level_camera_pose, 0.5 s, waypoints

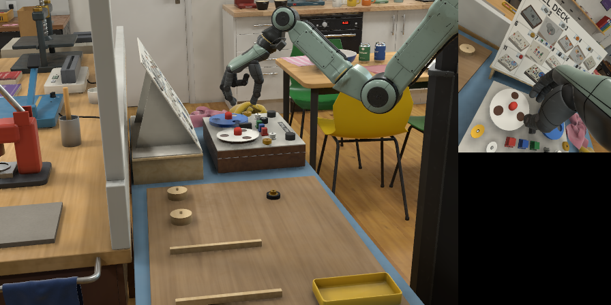R 32 464 1752, 0 100 0, -100 0 9, 40, tips 19 27 149, 30 86 150, 8 86 150, -14 49 80. Base. Camera 656, -1 34 94, 100 2 0
R508616688500600500400500509040t500500500i500500500m500500500r500500500 B500500500

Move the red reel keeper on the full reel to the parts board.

R505623684500600500400500508030t501509498i500495499m500496499r500500498
